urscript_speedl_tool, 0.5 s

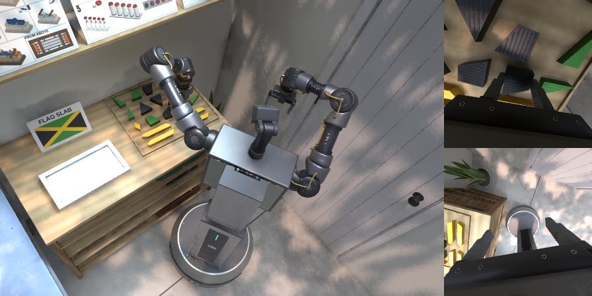R 517 1300 1095, 0 100 0, 93 0 -36, 110. L 33 1524 1235, 0 100 1, 78 -1 62, 54. Base. Camera 1574, 15 84 53, 98 -17 0

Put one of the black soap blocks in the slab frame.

speedl(in_tool([0.000, 0.000, 0.000, 0.00, 0.00, 0.00]), a=5) # right
rq_move(0) # right
speedl(in_tool([0.051, -0.057, -0.071, 0.00, 0.00, 0.00]), a=5) # left
rq_move(139) # left
set_base([0.000, 0.000, 0.000])
